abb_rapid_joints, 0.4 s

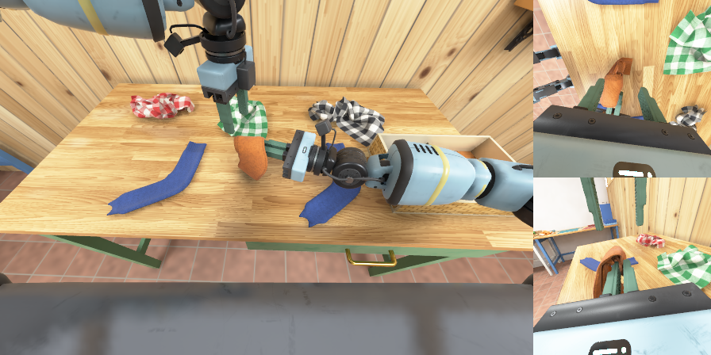R joints 105 43 -97 113 -93 -10 -21, 516 16 932, 35 94 -3, 93 -34 12, 7. L joints 149 17 -109 85 -62 83 130, 537 67 997, 0 0 -100, 93 -36 0, 60. Torso joints 353. Base. Head 0 55. Camera 205 0 1243, 57 0 -82, 0 -100 0
T_ROB_R: MoveAbsJ [105.3,42.8,-97.3,112.7,-92.6,-10.4,-21.5], vmax, fine, tool0;
T_ROB_R: g_MoveTo 6.7;
T_ROB_L: MoveAbsJ [148.9,17.2,-109.4,84.8,-62.3,83.0,130.4], vmax, fine, tool0;
T_ROB_L: g_MoveTo 60.1;
Set_torso [353.2];
Set_base [0.0,0.0,0.0];
Set_head [0.1,55.0];

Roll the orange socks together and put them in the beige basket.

T_ROB_R: MoveAbsJ [105.3,42.6,-98.2,112.5,-90.9,-11.1,-0.8], vmax, fine, tool0;
T_ROB_R: g_MoveTo 5.9;
T_ROB_L: MoveAbsJ [148.4,17.2,-109.6,84.9,-62.5,82.6,130.4], vmax, fine, tool0;
Set_torso [356.8];
